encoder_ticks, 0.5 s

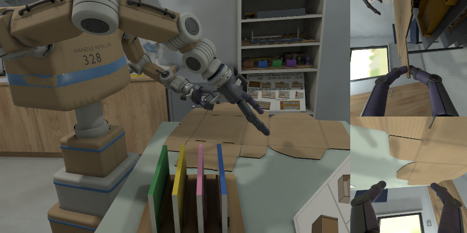R joints 106 11 -122 73 -37 -10 58, 632 -103 893, 63 21 -75, -19 97 11, 100, tips 0 -59 146, 0 58 147. L joints -21 47 -10 112 -3 3 37, 421 300 802, 87 -44 -23, -21 10 -97, 0, tips 0 5 145, 0 -8 145. Torso joints 430. Base. Camera 683 -842 1169, -35 88 -33, 94 34 -7
3253,2168,661,2878,1631,1938,2703,100,0,-59,146,0,58,147,1809,2583,1934,3319,2018,2082,2465,0,0,5,145,0,-8,145,430,0,0,2048

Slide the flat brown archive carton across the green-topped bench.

3223,2154,654,2851,1660,1898,2695,101,0,-59,146,0,58,147,1768,2589,1944,3334,2031,2104,2456,0,0,-25,124,0,33,113,430,0,0,2048
